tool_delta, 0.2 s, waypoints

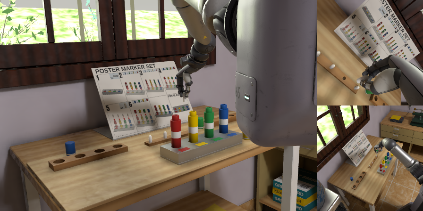R 84 190 1062, 0 100 0, -53 0 85, 4, tips 13 30 104, 20 48 105, 6 44 105, -9 36 47. Base. Camera 365, -1 21 98, 100 4 0

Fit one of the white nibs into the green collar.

R495429486500500493496t501508497i499494498m499497498r500500500 B501500500
